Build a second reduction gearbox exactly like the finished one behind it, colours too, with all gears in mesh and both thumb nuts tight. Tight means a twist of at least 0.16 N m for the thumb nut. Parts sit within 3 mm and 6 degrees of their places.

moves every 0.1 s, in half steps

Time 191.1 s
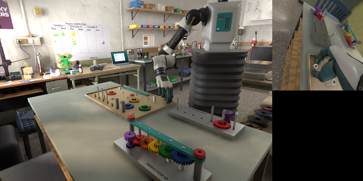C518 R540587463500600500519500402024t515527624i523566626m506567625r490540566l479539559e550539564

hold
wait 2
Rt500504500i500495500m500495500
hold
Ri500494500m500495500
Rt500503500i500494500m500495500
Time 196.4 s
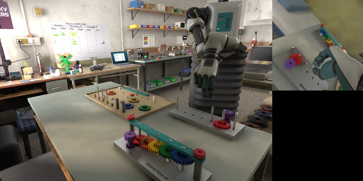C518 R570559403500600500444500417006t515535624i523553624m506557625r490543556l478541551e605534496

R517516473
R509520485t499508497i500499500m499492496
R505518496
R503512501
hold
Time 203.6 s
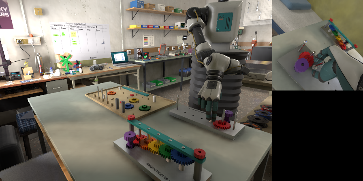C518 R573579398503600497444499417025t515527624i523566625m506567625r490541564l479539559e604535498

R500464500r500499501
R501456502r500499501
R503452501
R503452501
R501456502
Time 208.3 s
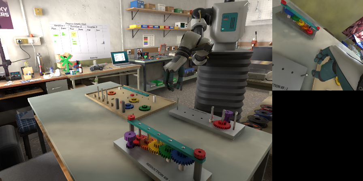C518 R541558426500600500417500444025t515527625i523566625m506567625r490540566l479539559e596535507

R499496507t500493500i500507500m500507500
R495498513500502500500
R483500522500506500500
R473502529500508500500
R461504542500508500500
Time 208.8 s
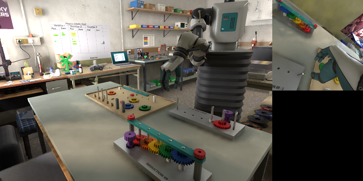C518 R538558430500600500415500447038t515520625i523573625m507573625r490540566l479539559e593537510

R452506552500510500500
R443502556500514500500
R437500558500514500500
R437500558501514502500
R438500560501514502500
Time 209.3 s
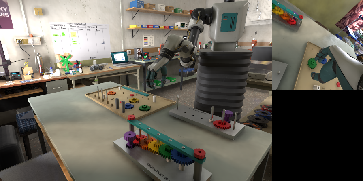C518 R522560444500600500410500457038t515520625i523573625m507574625r490540566l479539559e582540520

R441500561500514500500
R440502564500514500500
R438502565500516500500
R440502564500516500500
R439500562500514500500
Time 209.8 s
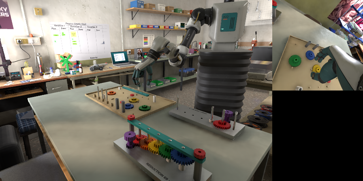C518 R506561460501600500405500469038t515520625i523573625m507574625r490540566l479539559e569540533

R439500562501514502500
R439500562501514502500
R439500562500514500500
R438500560500514500500
R440502559500516500500
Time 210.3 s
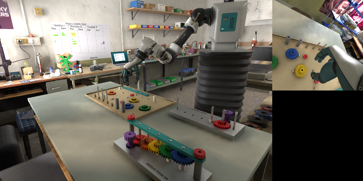C518 R490563475500600500402500481038t515520625i523573625m507574625r490540566l479539559e557535546

R441506557501514502500
R440508559501514502500
R438508560500514500500
R436510561500514500500
R436514561
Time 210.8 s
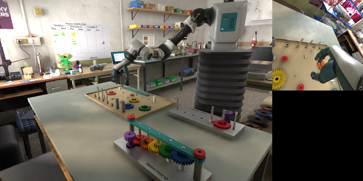C518 R474566491501600500400501494038t515520625i523573625m507574625r490540566l479539559e548528556

R440518559
R445520555
R453522548
R463522537
R471520529
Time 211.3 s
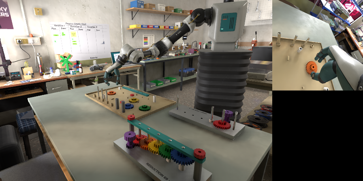C518 R460572504501600500400501495038t515520625i523573625m507574625r490540566l479539559e544523561

R482514518
R489508511
hold
hold
hold
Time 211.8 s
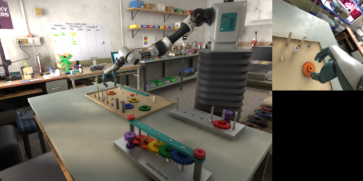C518 R457575506500600500400500495038t515520625i523573625m507574625r490540566l479539559e544523561

R503496501
Rt500503500
R503502501t500502500i500499500m500498500
R504506500
R504508500
R503508503
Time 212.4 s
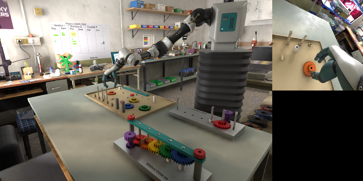C518 R457576506500600500400500495035t515522625i523572625m506572625r490540566l479539559e544524560

R503510503
R505510502
R504508500
R504506500
R503506501
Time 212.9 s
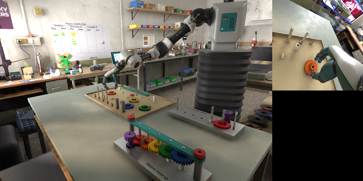C518 R457580507500600500400500495035t515522625i523572625m506572625r490540566l479539559e545525560

R503506501
R503506501
R504508500
R504508500
R504508498
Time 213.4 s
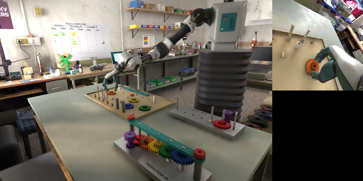C518 R457583507500600500400500495035t515522625i523572625m506572625r490540566l479539559e546526558

R502508499
R503508501
R503506503
R503506501
hold
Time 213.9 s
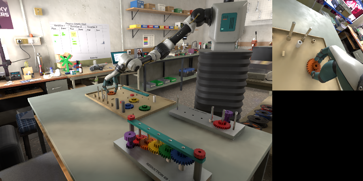C518 R457585507500600500400500495035t515522625i523571625m506571625r490540566l479539559e547527557

R504496500
hold
hold
Ri501500500
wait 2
Rt500506500i500495500m500495500
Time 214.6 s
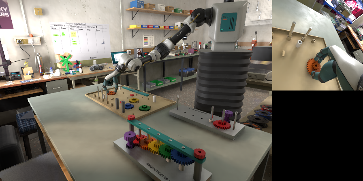C518 R457585507500600500400500495035t515522625i524572625m506571625r490540566l479539559e547527557

hold
Rt500501500i499495500m500495500
R503496501t500502499i499499500m500499500
Rt501509498i499497499m500497499r500500499
Rr500500497l500500498
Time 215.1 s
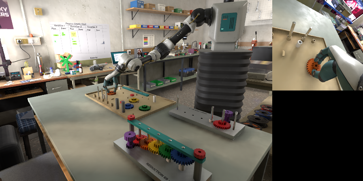C518 R457585507500600500400500495023t515529624i523567625m506566625r490540566l479539559e547527557

Rt501508498i500497499m500497499
Rt500507498i500496499m500496498r500500497l501500497
Rt500507498i500495499r500500497
Rt500508498i499495499m500495498l501501498
Rt500509498i499495499r500501497l500501498
Rt501511497i499494499m500495499l500500498
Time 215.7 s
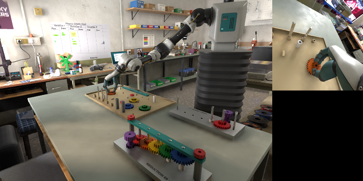C518 R457585507500600500400500495020t515531624i524565625m506565624r491540561l479540555e547527557

Rt501512497m500494499r499501498l500500498
Rt501513496i499493498m499493498r499501498l500501498
Rt501514496i499492498m499492497l500501498
hold
R503494501t501515496r500501498l500501499
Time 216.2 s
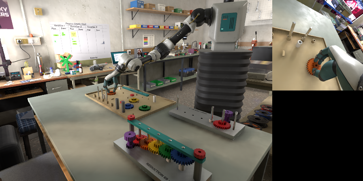C518 R457585507500600500400500495018t515531624i524565625m506564625r490542558l478541552e547527557

R502490499
R504482498
R504474498
R506464500
R507456497
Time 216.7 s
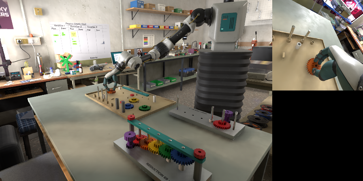C518 R457581506500600500400500495017t515532624i524564625m506564625r490543556l478542551e546525559

R510450494
R511444491
R519442483
R526438479
R532444472500496500500
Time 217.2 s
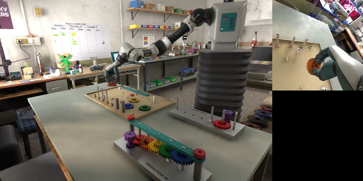C518 R461567503500600500400500495017t515532624i524564625m506564625r490543556l478542551e543522563

R534450467500488500500
R540458462500482500500
R546466459500480500500
R549476456499482498500
R551486451499482498500
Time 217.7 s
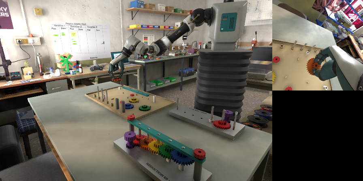C518 R471558493500600500402500481017t515532624i524564625m506564625r490543556l478542551e543522563

R551492451500482500500
R554494454500480500500
R552494457500480500500
R548494459500480500500i498492498m501493498r500501499l500500499
R547496457500480500500
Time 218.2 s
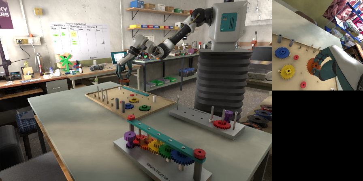C518 R483557481500600500406500465017t515532624i524564625m506564625r490543556l478542551e548528558

R549494456500480500500
R549496456500482500500
R551496455499482498500
R553496455500482500500
R553498455500480500500
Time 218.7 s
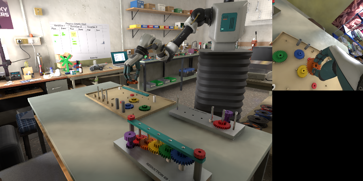C518 R496557469500600500414500450017t515532624i523564625m507564625r490543556l478542551e555534549

R551498455500480500500
R551496455500482500500
R552494457500482500500
R550494460500482500500
R550494458498480501500
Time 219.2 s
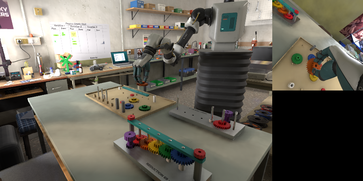C518 R508557458500600500423500436017t515532624i523564625m507564625r490543556l478542551e563538539

R551496455498480501500
R553498455500480500500
R551496455500482500500
R549496456500482500500
R549496456500482500500
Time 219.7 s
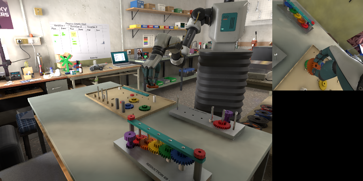C518 R521557446500600500435500424017t515532624i523564625m507564625r490543556l478542551e572540529

R552496457500482500500
R553494455498480501500
R551496455500480500500
R553496455500480500500
R553496456500482500500
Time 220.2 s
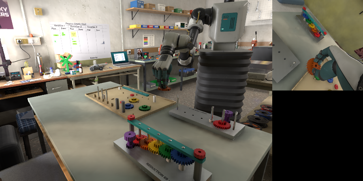C518 R533557434500600500449500414017t515532624i523564625m507564625r490543556l478542551e581539519

R552498457498482501500
R552498459500482500500
R551496462500480500500
R549496462500480500500
R549496460498482501500
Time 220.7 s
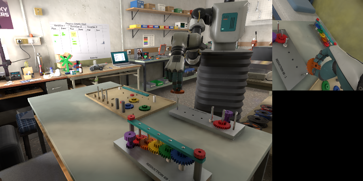C518 R546557424500600500465500407017t515532624i523564625m507564625r490543556l478542551e589537511

R550496458497482499500
R550496458500482500500
R549496456500482500500
R551496455500482500500
R549496456498486501500
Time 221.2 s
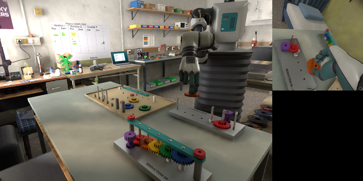C518 R558557412500600500480501402017t515532624i523564625m507564625r490543556l478542551e596532503

R548494454
R549496456
R547498457
R541504464
R536512472500500500500
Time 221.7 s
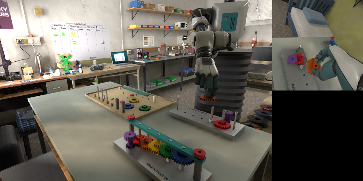C518 R569558400500600500483500401017t515532624i523564625m507564625r490543556l478542551e602525496

R525518483
R515520494
R506514500
R504508500
R503504501
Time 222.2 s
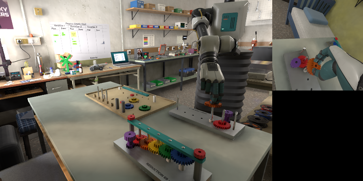C518 R572562398500600500483500401017t515532624i523564625m507564625r490543556l478542551e604524495

R503500501
hold
hold
R503496503506500500500
R505498502512500497500
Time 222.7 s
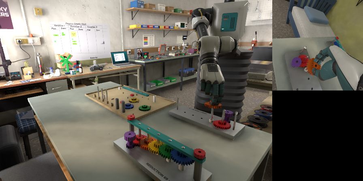C518 R573563398500600503483503401017t515532624i523564625m507564625r490543556l478542551e604524495

R505496502514498497500
R503498503513498499500
R503496501508500499500
hold
R503494501500500500500
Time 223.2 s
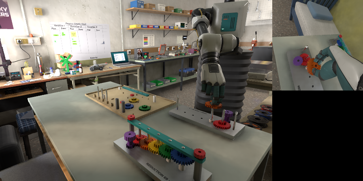C518 R573563398502599510484510402017t515532624i523564625m507564625r490543556l478542551e603519491

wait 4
R501498502
hold
R503498501
R503500501
R503500501
R503500501
